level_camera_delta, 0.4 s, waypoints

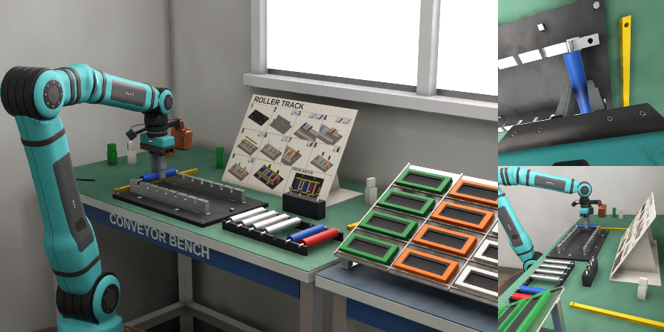R -280 627 2310, 0 100 0, -71 0 70, 24. Base. Camera 1508, 0 25 97, 100 1 0

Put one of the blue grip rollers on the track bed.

R500506500500500500476 B500500500
